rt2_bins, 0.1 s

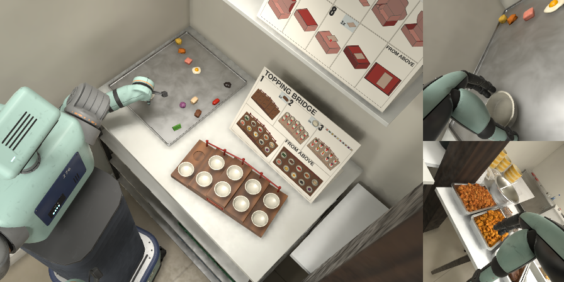R 389 -210 284, 0 0 -100, 100 0 0, 81, tips 13 -10 103, 18 89 104, 3 89 105. L -14 554 31, 0 0 -100, 59 -81 0, 68, tips 13 1 105, 18 -79 106, 3 -79 105. Base. Camera 590 -222 1448, -18 44 -88, 90 44 3

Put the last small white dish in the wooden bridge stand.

0 128 128 128 128 128 128 0 128 128 128 128 128 128 128 128 128 128 128 127 128 128 128 40 128 128 128 128 128 128 128 128 128 128 128 128
